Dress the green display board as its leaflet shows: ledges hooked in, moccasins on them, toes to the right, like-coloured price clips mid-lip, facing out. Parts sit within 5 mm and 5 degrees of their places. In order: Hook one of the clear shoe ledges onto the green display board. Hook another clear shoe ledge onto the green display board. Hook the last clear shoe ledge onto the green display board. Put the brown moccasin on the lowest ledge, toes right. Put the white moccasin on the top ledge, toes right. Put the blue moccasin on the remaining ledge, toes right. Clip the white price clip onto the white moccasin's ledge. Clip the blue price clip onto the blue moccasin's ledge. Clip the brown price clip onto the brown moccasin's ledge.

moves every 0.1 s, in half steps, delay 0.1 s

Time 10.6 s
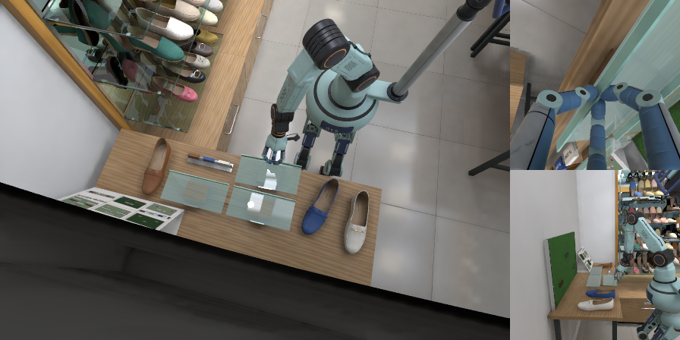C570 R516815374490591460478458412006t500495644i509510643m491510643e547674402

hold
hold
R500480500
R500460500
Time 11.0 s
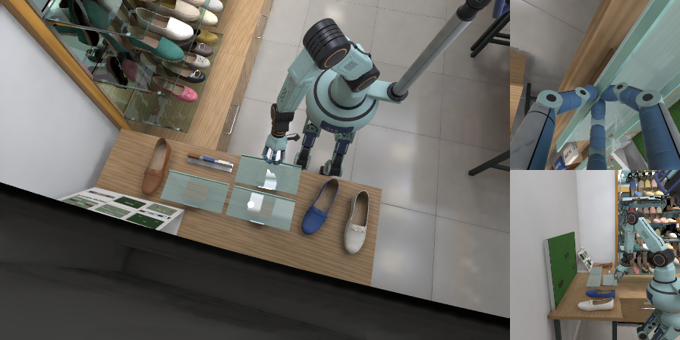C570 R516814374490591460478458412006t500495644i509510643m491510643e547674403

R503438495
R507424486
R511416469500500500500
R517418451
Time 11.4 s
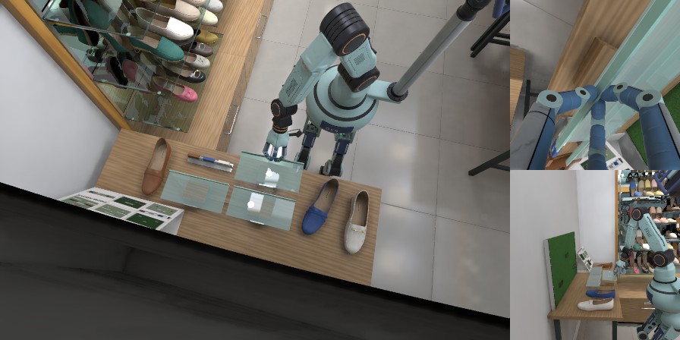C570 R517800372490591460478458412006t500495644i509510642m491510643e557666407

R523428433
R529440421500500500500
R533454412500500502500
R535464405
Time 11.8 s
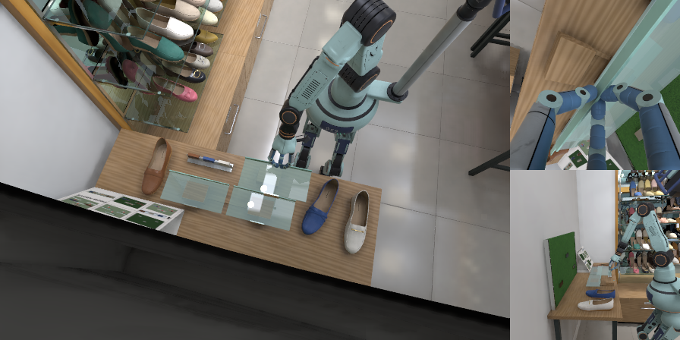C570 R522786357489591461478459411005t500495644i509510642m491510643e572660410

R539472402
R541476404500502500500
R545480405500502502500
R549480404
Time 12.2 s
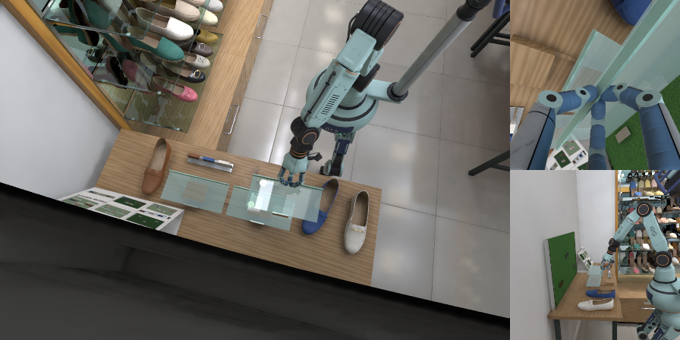C570 R530781336488592462478461411005t500495644i508510642m491510643e577660406

R552482407500500500500
R555484411500500502500
R559488412500502502500
R560488414
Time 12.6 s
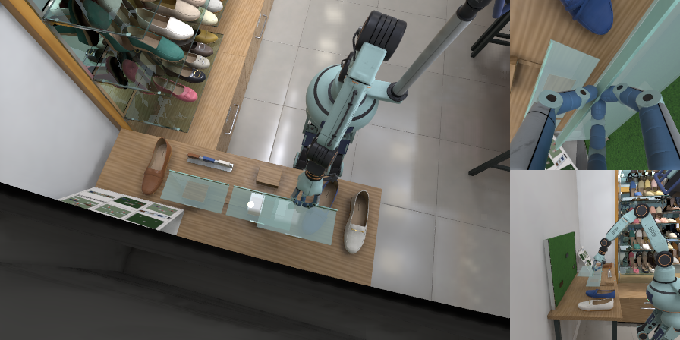C570 R541778316486592464479462410005t500495644i508510642m491510643e579663399

R562490415500500502500
R565490417500500502500
R565492417
R565492417500500502500
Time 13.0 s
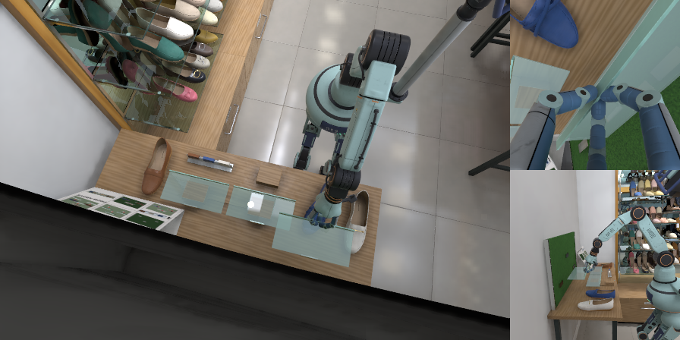C570 R555776297485593466478463410005t500495644i508510642m491510643e582667389

R558494425
R549496431
R532502445498500500500
R515506459
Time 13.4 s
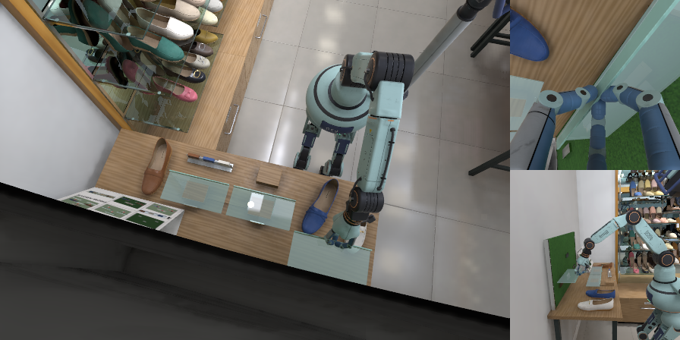C570 R566775281484593467479464409005t500495644i508510642m491510643e586674379

R505506478
hold
hold
hold
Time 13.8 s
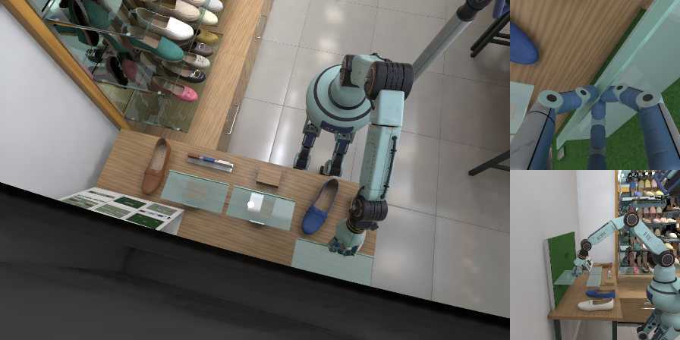C570 R567776277484593467478464409005t500495644i508510642m491510643e587678374

R498500499
R493502497499500502500
R492506500
R492506500499500504500
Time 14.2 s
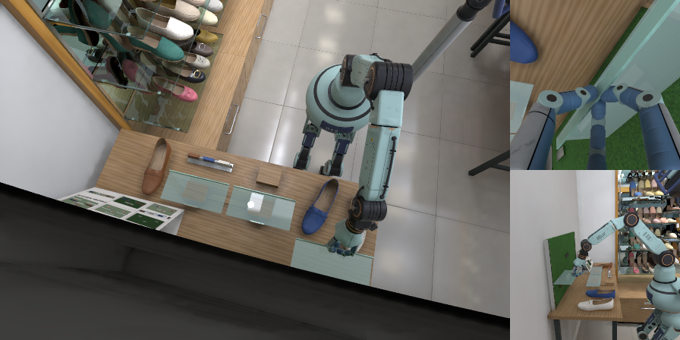C570 R566777277483593467479463409005t500495644i508510642m491510643e586678374

R496506499
R500508498
R502508500
R502506500
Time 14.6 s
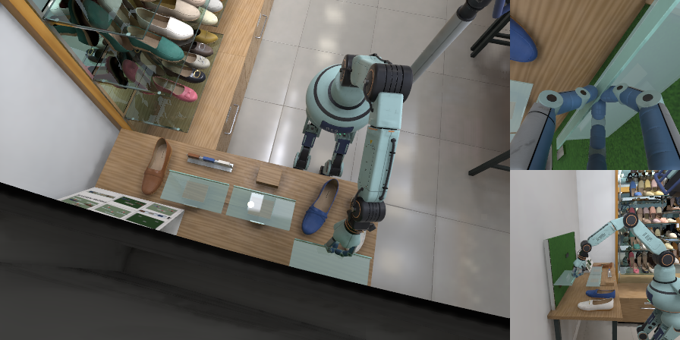C570 R566779277481592467479463409005t500495644i508510642m491510643e586679373

R504504499
R506504499
R502504500500502498500
R498506500
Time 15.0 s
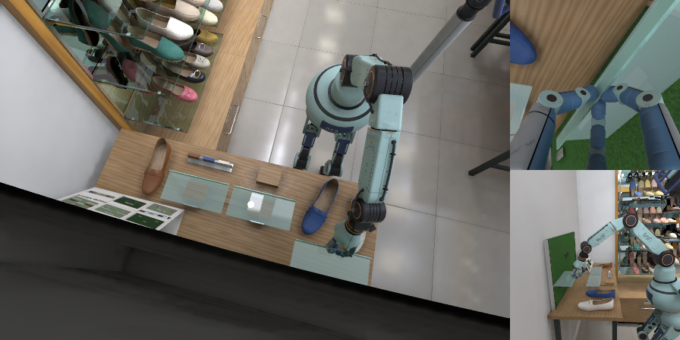C570 R566780277482592467479463409005t500495644i508510642m491510643e587679373

R496504501498500499500
hold
hold
hold
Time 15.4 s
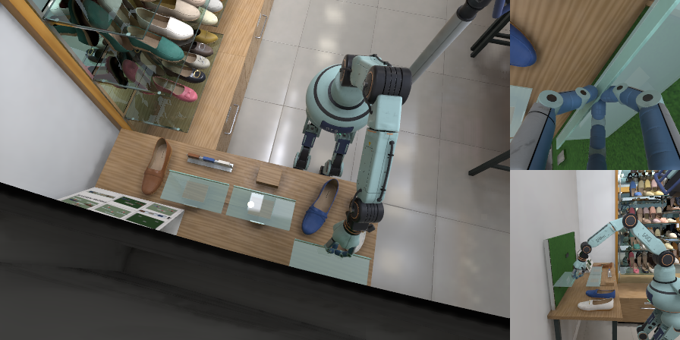C570 R566781277483593466478463410005t500495644i508510642m491510643e586680372

hold
R500500502500500500500
hold
R500500500
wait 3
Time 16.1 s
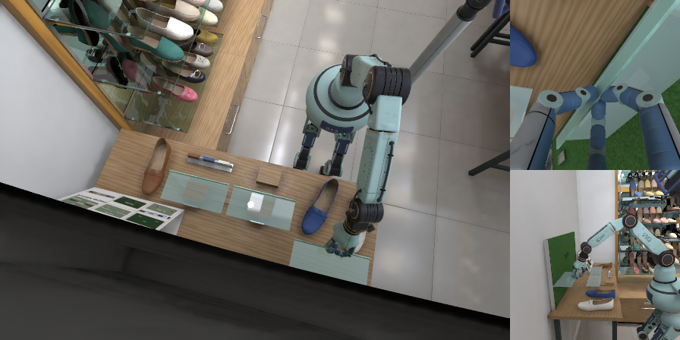C570 R566781277483593467478463409005t500495644i508510642m491510643e586680372

R498496500506500499500t500512493i493491495m507491495
R496492499513500495500
R498492499517500494500i493491494
R498494499515498494500
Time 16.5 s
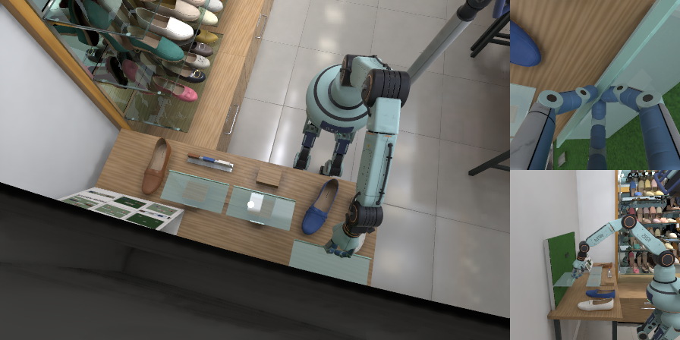C570 R565781277485595473477470407006t500495644i508511642m491511643e585681371

R498500500511500495500
R500506500508500498500
R500510500506500499500
R500510500
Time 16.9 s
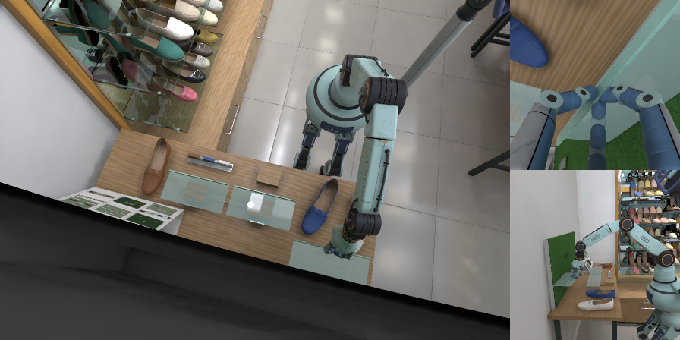C570 R565781276488597481477478405005t500495644i507511642m491511643e584685368

R500510500
R500510502
R500510502
R500510500
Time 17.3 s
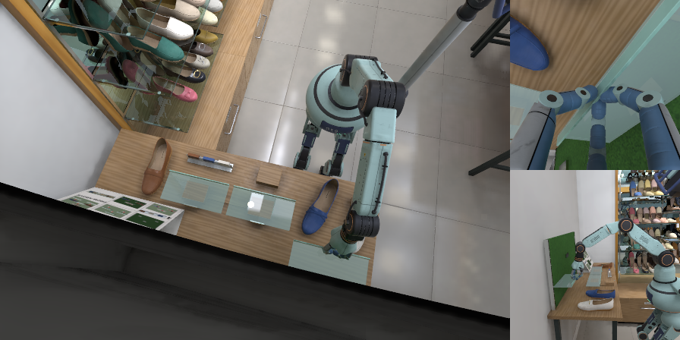C570 R565784277488598482477480405005t500495644i507511642m491511643e584686366

R500510500
R500510502
R500510502498500500500
R502510501496500501500
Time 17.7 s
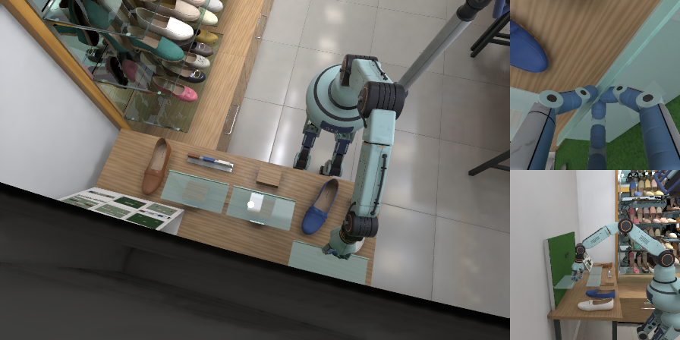C570 R565787277488598482477479405005t500495644i507511642m491511643e584687365

R502510501494500501500
R500504502
hold
hold
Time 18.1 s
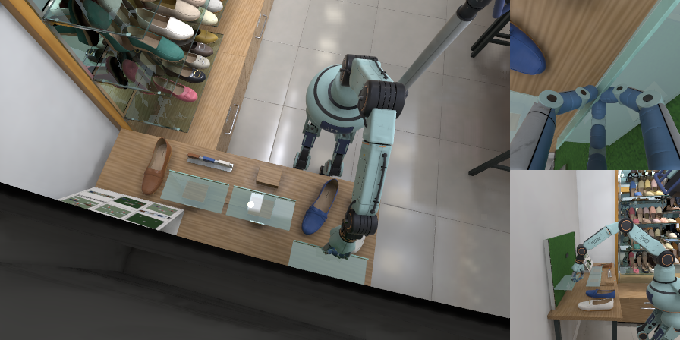C570 R566788277488597479477477406005t500495644i507511642m492511643e584687366

Rt500506497i497495498m503495498
Rt500500501i499500500m501500500
R500496500t500498500i502501500m498501500
R500490500t500496500i504502500m496502500
R500476502t500483500i512504501m488504501
R496462509498500500500t500475500i523509503m478508502
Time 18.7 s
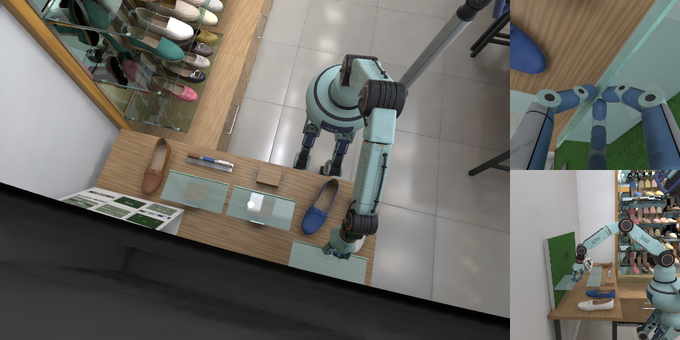C570 R566787277488597479477477406011t500492645i510513642m489513643e584686366

R476462530492498500500t500480501i518505504m484504503
R451472553485498499500t500489501i509501503m492501502
R427482575478500501500
R414492586474500504500i499498501
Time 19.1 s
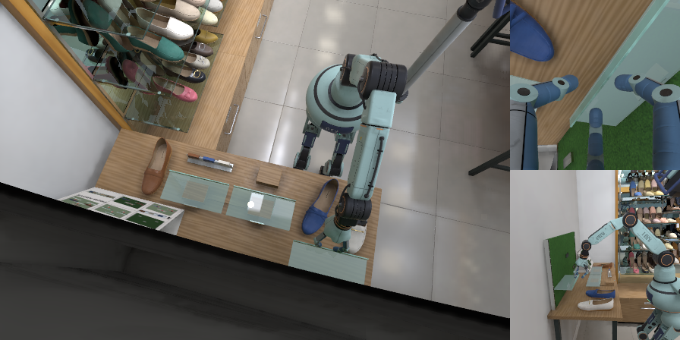C570 R558780285488595471478469408048t500469646i528518646m472517646e583678374

R409498592481500507500m500499500
R408504590i500499500
R408512588
R410518587504500499500
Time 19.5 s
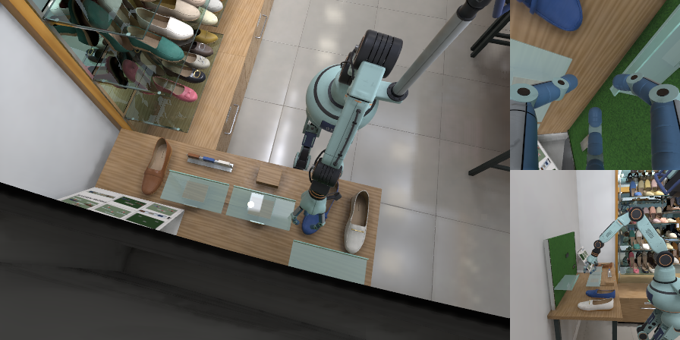C570 R539779304485591460479458412047t500468646i527516647m473516646e577668389

R416526588505500497500
R423534582501500496500
R430544578499500496500
R437552574498498499500
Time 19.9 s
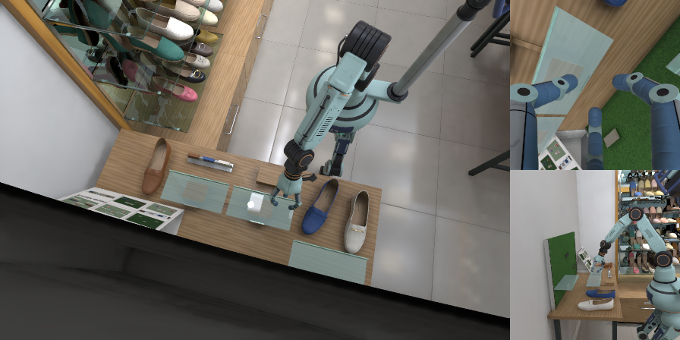C570 R522786322488591461478459411047t500468646i527516646m473516646e570667394

R444558569
R448562566498500500500
R459558551
R471550534
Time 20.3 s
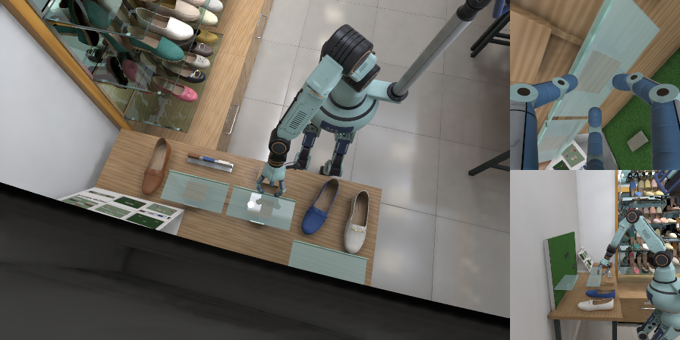C570 R510798337489591459478458412047t500468646i527516646m473516646e560671395

R485530516
hold
R500500500
hold
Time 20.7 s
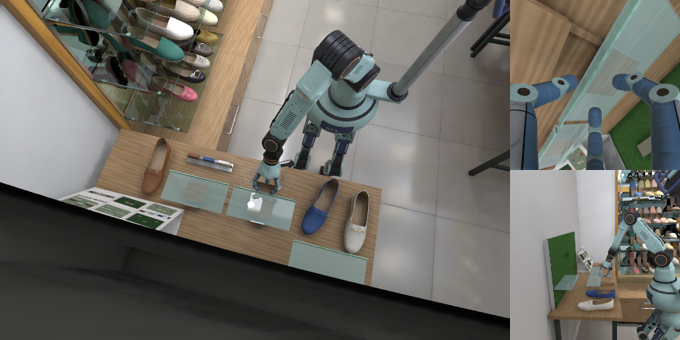C570 R507803340489591459478458412047t500468646i527516646m473516646e554675393

R500504500t500504500i497498500m503498500
R499520496t500507498i490494497m510494497
R498536492501500498500t500503500i497498500m503498500
R498540492t500509497i488493495m512493495
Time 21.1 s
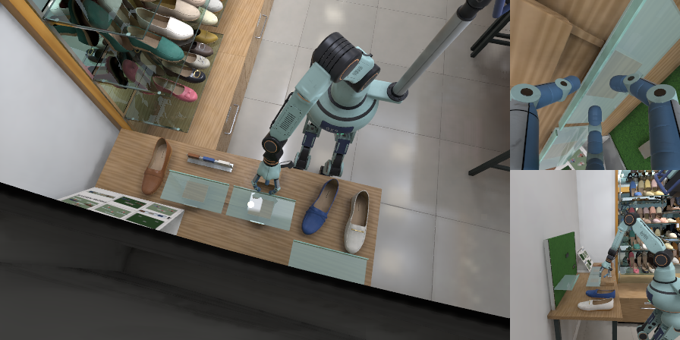C570 R507806340489591460478458412036t500473645i522513645m478513645e553676392

R498536492t500498501i503502501m497502501
R501530494
R501522496t500495502i506504503m494504503
R500512498i504502502m496502502
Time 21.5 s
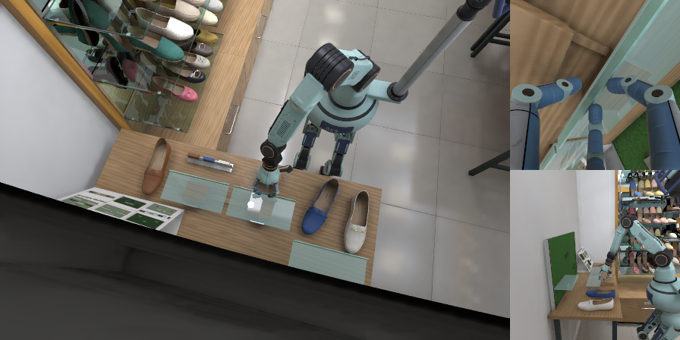C570 R507814338490591460478459412036t500473646i522514645m478514645e549681388

R498506500
hold
hold
Rt500510500i492495500
Rt500518498i487492497m501498500
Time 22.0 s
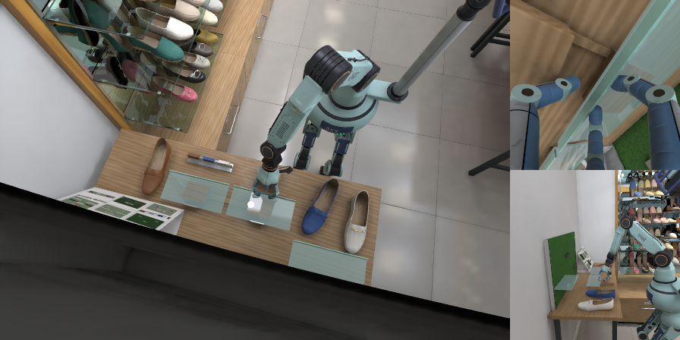C570 R507815338490591460477459412041t500472647i525515647m476515647e548682387

Rt500521495i487492494m508494501
Rt500522492i498498499m517490493
Rt500521490i488493497m518490492
Rt500520490i485490490m517490491
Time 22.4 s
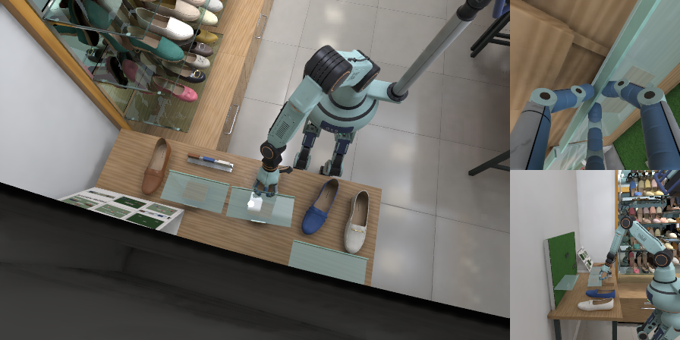C570 R507815338490591460477459412014t500492643i514509644m482511647e548682387

Rt500520490m515487490
Rt500520489i488488489m513486490
Rt500520488m511485491
Ri490485491
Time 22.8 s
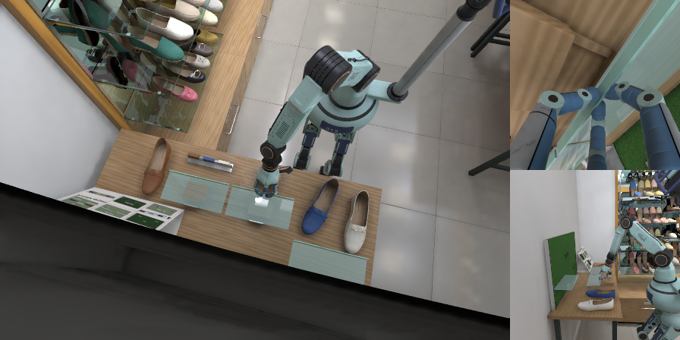C570 R507815338490591460477459412008t500498643i511513644m488513645e548682387

hold
hold
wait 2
R500496498
hold
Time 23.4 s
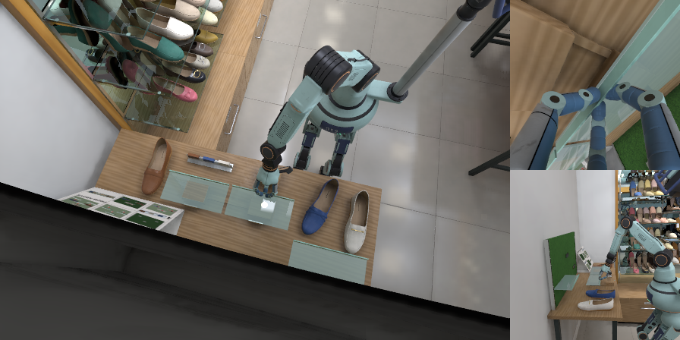C570 R507815338490591460477459412008t500499643i511513644m487513645e548682387

hold
hold
R500478500
R501456496
R505434488
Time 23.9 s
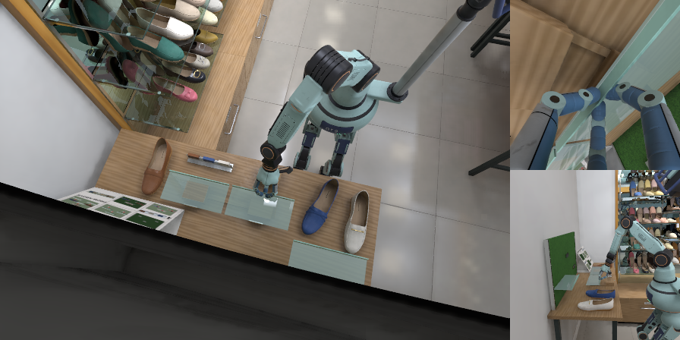C570 R507813338490591460477459412008t500499643i511513644m487513645e549681388

R511418479499498502500
R514406472
R515398468499500502500
R515394468497500505500
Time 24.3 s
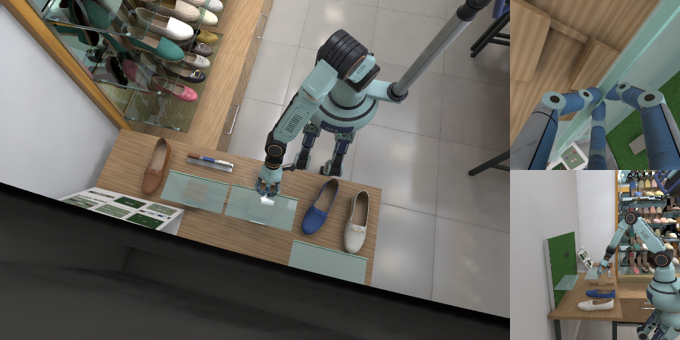C570 R509797334489591460479458412008t500499643i511513644m487513645e558672394

R515394468497500505500
R514394466499500504500
R512396464499500504500
R513398460
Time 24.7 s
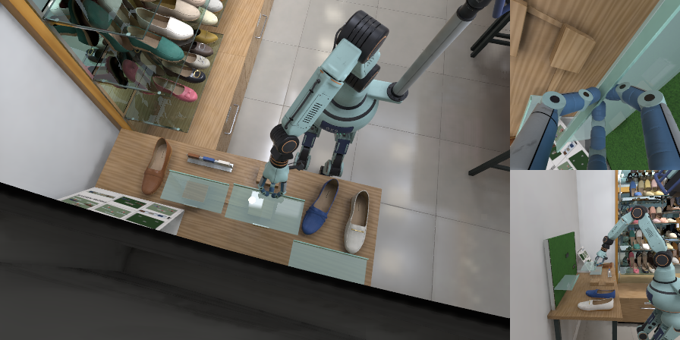C570 R512774327486590459480457412008t500499643i511513644m488513645e569664401

R512400456497500503500
R510402448497498505500
R507406443
R503414434497500503500
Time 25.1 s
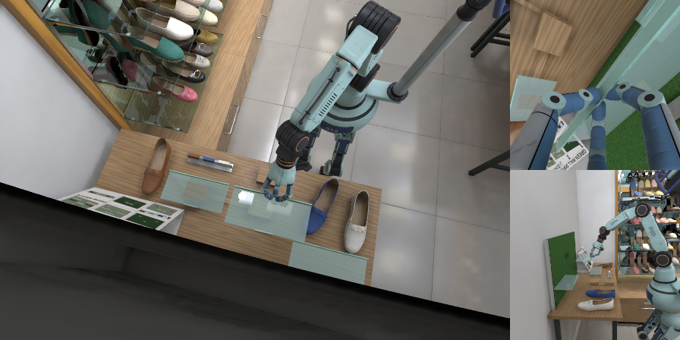C570 R514752317484590459482456412008t500499643i511513644m488513645e575661404

R499422426497500503500
R498434424
R497448429497498503500
R494470442
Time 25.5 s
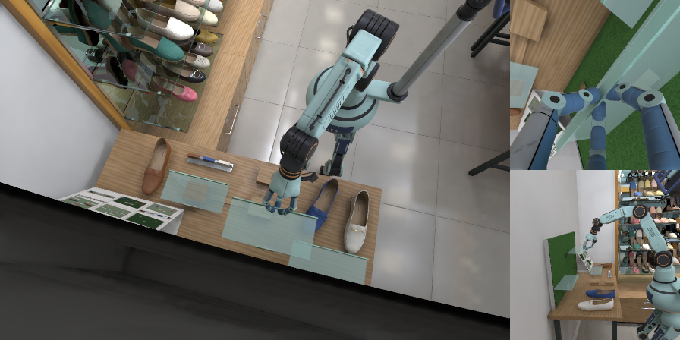C570 R514735302482589458482456412008t500499643i511513644m488513645e574664398

R493488454
R496498474
hold
hold
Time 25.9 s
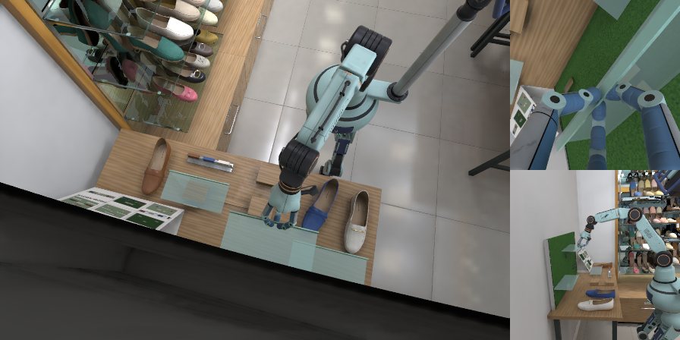C570 R513732292482589458483455412008t500499643i511513644m488513645e571669392

hold
hold
hold
R500500500
hold
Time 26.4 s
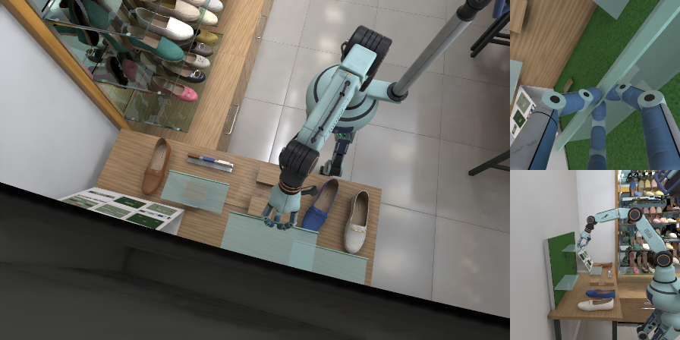C570 R513732292482589457483454413008t500499643i511513644m488513645e571669392

hold
hold
R500502500
R500506498502502500500
R500508498504502499500
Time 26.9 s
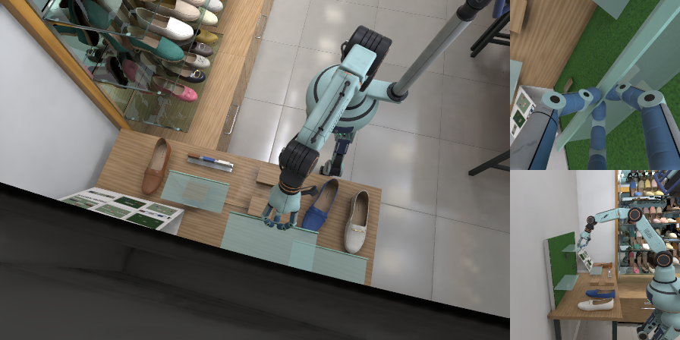C570 R513732292482589457483454413008t500499643i511513644m488513645e571669392

R501510496504502499500
R501510498
R500508498
R500506500
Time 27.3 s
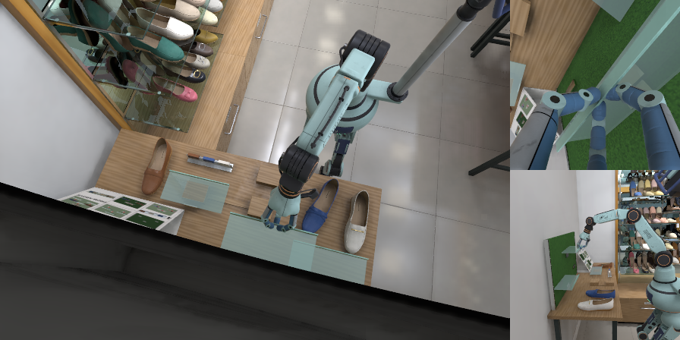C570 R513735291482590460482457411008t500499643i511513644m488513645e570670390

R504504499
R506504499
R506504501
R502506501
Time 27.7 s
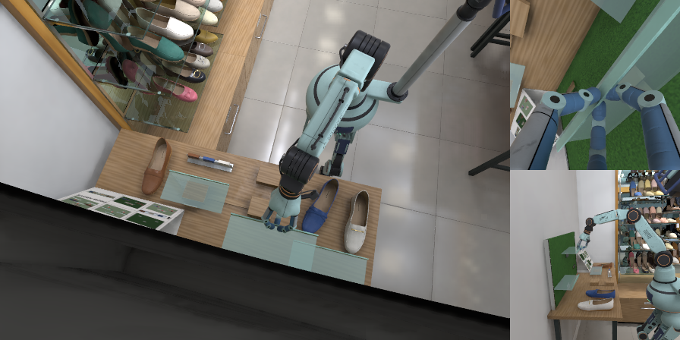C570 R513736291482590460482457412008t500499643i511513644m488513645e570670389

R498506500500500498500
R496506501
hold
hold
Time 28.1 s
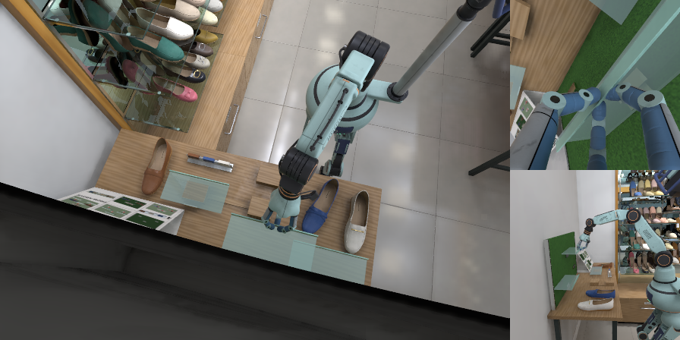C570 R513738291483590460481457411008t500499643i511513644m488513645e570670389

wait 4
R500496502
hold
hold
hold
R500500502503500497500t500511493i494490495m507490495
R500504500511500493500
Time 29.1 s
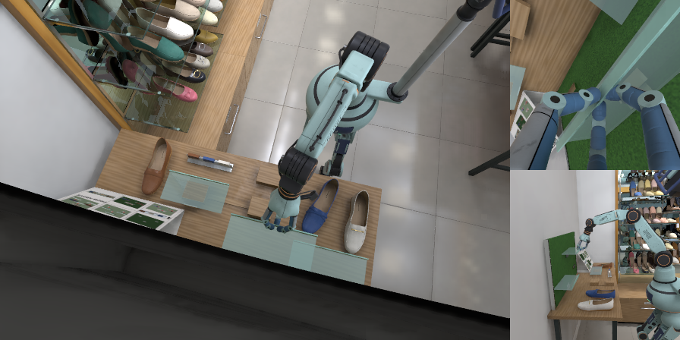C570 R513738291483590461481458411008t500499643i511514644m488513645e570670389

R498506499513500493500
R497508497513500493500
R500510498511500495500
R500512500510500498500t500507496i496494497m504494497
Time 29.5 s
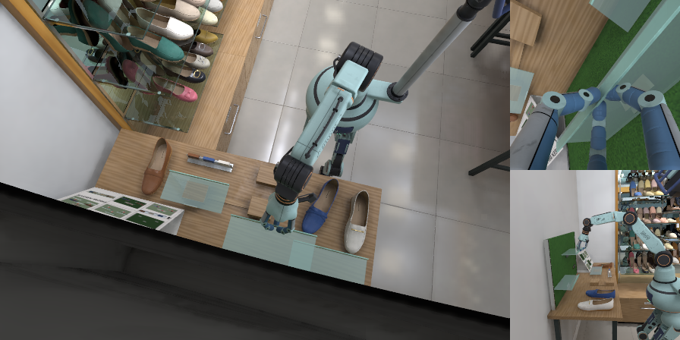C570 R513739291488595470479468408008t500499643i511514644m488514645e566675384

R500510500506500499500
R500510500
R500510500
R500510502
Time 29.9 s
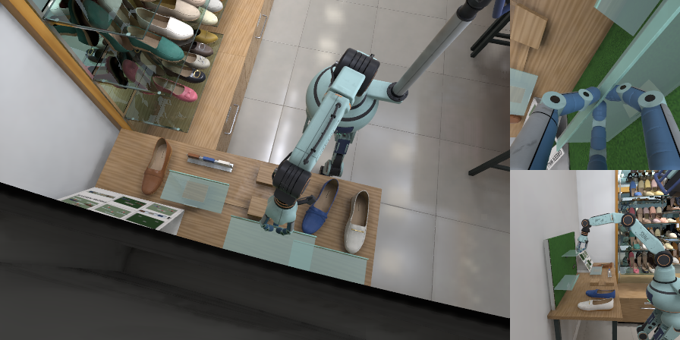C570 R513742291489596473479471407009t500499643i511514644m488514645e565677382

R500510502496500501500
R500508502494500501500
hold
hold
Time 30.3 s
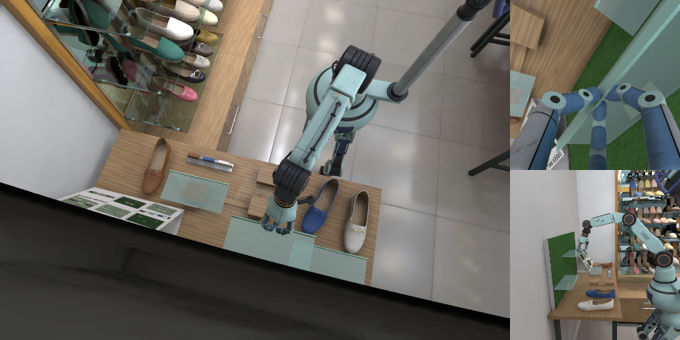C570 R513744291488595471479469407009t500499643i510515644m488514645e566676383

hold
Rt500504498i498497499m502497499
R500500498t500500501i500500501m500500501
R500498498t500498500i502501500m498501500
R500492500t500496500i504502500m496502500
R500478502t500482500i511504500m489504500
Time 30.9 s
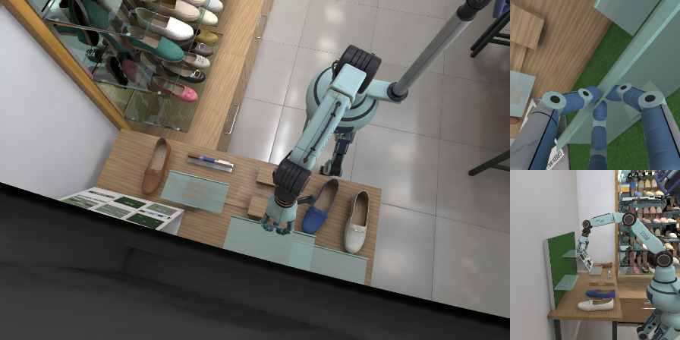C570 R513743291488595471479469407011t500497644i511515645m487515646e566676383

R500464510t500473501i521506501m480506501
R489478533498500500500t500476502i517503502m485503501
R477506559495500503500i508499502m493499501
R466538580492502510500i500496501m501496501
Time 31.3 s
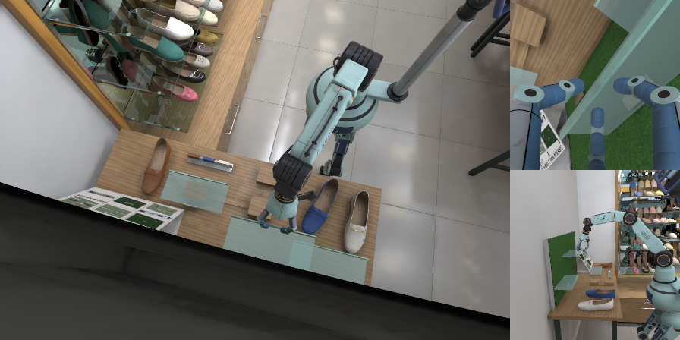C570 R512739294488595470479468407047t500473645i527520646m472520646e566674386

R460564592489504515500t500499501m503497500
R456578593492504518500
R456582591496504519500
R457584588503502512500
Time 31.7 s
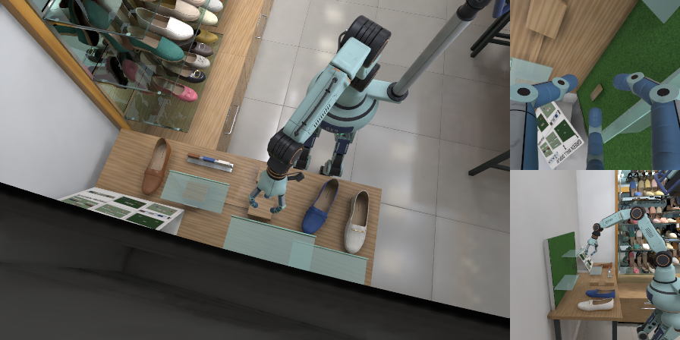C570 R504751313478591464481460410048t500469646i528516647m472516647e570666398

R457586586504502501500
R455588587502500491500
R455586587500498484500
R457588586498498482500
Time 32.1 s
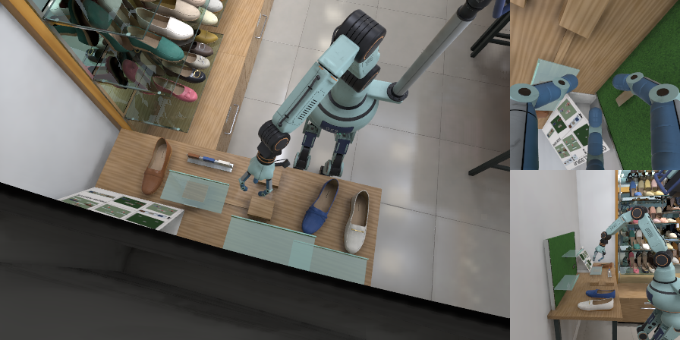C570 R494769331476591465481460410047t500469647i528516647m473516646e565666401

R461590585494496485500
R466594584493498489500
R474594580494498493500
R484586570
